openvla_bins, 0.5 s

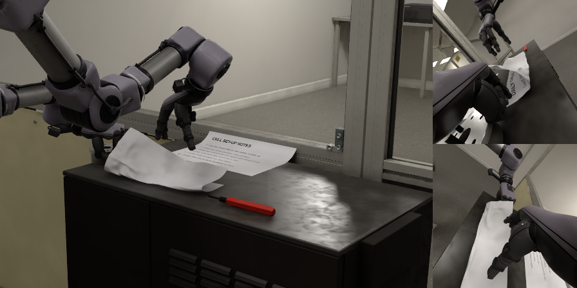R -93 -10 1664, -3 96 26, -63 -22 75, 96, tips 15 -12 123, 26 106 124, 5 106 126, -11 40 66, -27 38 60. L -233 53 1798, 43 90 7, -84 37 39, 0, tips 21 -44 80, 20 -47 125, 5 -43 74, -11 -40 66, -27 -38 60. Base. Camera 515, 1 -97 -25

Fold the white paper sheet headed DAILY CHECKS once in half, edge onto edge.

128 128 128 128 128 128 255 128 128 128 128 128 128 128 128 128 128 128 128 128 128 128 150 131 117 128 128 128 0 128 128 128 128 128 127 128 128 128 128 128 128 128 128 128 122 153 128
